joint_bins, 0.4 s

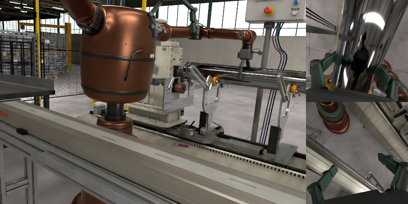R joints 86 75 -56 96 -72 97 -104, 526 -235 1177, 7 18 -98, 52 83 19, 138. L joints 36 93 -35 90 95 -87 8, 497 657 979, 0 0 -100, 0 -100 0, 126. Torso joints 404. Camera 1047 -1034 1115, -59 78 -19, 79 61 6

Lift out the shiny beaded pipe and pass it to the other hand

128 129 128 129 128 128 128 255 133 130 130 127 130 121 128 192 128
